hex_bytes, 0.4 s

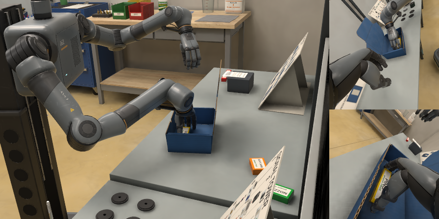R 39 656 1242, 0 100 -1, 22 0 98, 96, tips 17 -19 119, 29 110 122, 6 109 124, -18 102 121. L 79 472 1540, 0 100 0, -30 0 95, 34, tips 16 -22 124, 26 -72 125, 6 -72 125, -15 -72 121. Base. Camera 1477, -2 41 91, 100 5 0

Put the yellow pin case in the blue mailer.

80080477B8008008000007F07D37EA80283B7E980084A7E67FB82A800800800800800800800A54800800800800800800800800800800800800800800800
